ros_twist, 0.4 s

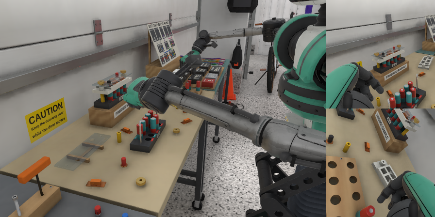R 486 -493 951, 0 0 -100, 71 71 0, 17, tips 15 24 125, 15 69 125, 6 43 74, -10 40 66, -21 39 60. L 469 174 1052, 0 -65 -76, -82 43 -37, 20, tips 16 -23 124, 16 -71 125, 6 -43 74, -10 -40 66, -22 -39 60. Base. Camera 278 766 1298, 24 -89 -38, -96 -27 0

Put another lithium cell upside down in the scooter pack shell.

right_twist: {linear: {x: 0.005, y: 0.004, z: -0.070}, angular: {x: -0.02, y: -0.01, z: 0.02}}
right_gripper: {position: 0.017}
right_thumb: {thumb_x: 0.000, thumb_y: 0.000, thumb_z: 0.000}
right_index: {index_x: 0.000, index_y: 0.000, index_z: 0.000}
right_middle: {middle_x: 0.000, middle_y: 0.000, middle_z: 0.000}
right_ring: {ring_x: 0.000, ring_y: 0.000, ring_z: 0.000}
right_little: {little_x: 0.000, little_y: 0.000, little_z: 0.000}
left_twist: {linear: {x: 0.000, y: 0.000, z: 0.000}, angular: {x: 0.00, y: 0.00, z: 0.00}}
left_gripper: {position: 0.019}
left_thumb: {thumb_x: 0.000, thumb_y: 0.000, thumb_z: 0.000}
left_index: {index_x: 0.000, index_y: 0.000, index_z: 0.000}
left_middle: {middle_x: 0.000, middle_y: 0.000, middle_z: 0.000}
left_ring: {ring_x: 0.000, ring_y: 0.000, ring_z: 0.000}
left_little: {little_x: 0.000, little_y: 0.000, little_z: 0.000}
cmd_vel: {linear: {x: 0.000, y: 0.000}, angular: {z: 0.000}}
